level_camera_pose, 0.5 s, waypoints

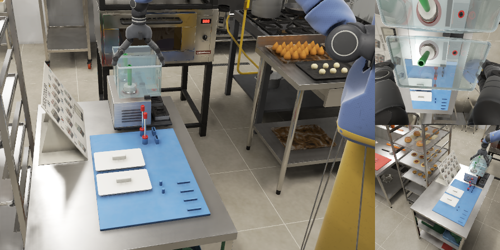R -175 701 1691, -1 100 -2, 97 1 25, 152, tips 0 -106 167, 15 105 169, -15 105 169. Base. Camera 1000, 3 51 86, 100 -6 0
R456675673499600498597501525152t500500500i500500500m500500500 B500500500

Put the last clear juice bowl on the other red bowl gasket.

Rt500522510i500483508m500483508
